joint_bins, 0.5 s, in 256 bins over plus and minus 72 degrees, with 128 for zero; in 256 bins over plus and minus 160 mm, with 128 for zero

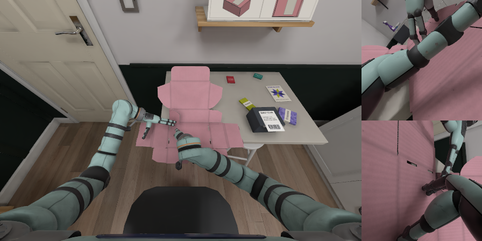R joints 30 14 -52 119 30 -116 52, 394 -18 776, 22 -35 -91, 78 63 -5, 81, tips 13 -10 103, 18 90 104, 3 90 105. L joints 31 15 -3 85 103 -110 -36, 477 111 754, 0 -26 -96, 1 96 -26, 81, tips 102 -1 26, 22 -120 81, 1 -128 87. Torso joints 205. Base. Head 0 47. Camera 156 0 1313, 55 0 -84, 0 -100 0

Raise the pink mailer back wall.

128 128 128 128 128 128 128 231 128 128 128 127 128 127 128 128 128 123 139 133 133 143 120 130 255 128 128 128 128 128 128 136 125 124 128 128 128 128 128 128
